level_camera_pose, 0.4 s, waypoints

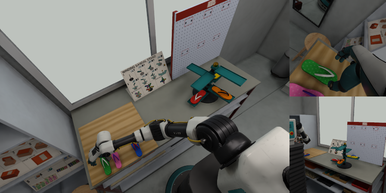R -403 925 217, 0 100 0, -88 0 -48, 62, tips 15 8 124, 24 85 125, 7 86 126, -10 40 66, -21 39 59. Base. Camera 1025, -10 79 60, 99 12 0
R399731304500600500412500452062t500500500i500500500m500500500r500500500l500500500 B500500500

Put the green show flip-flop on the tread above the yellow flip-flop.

R398745305500600500413500451046t500509500i500491500m500491500l500500499
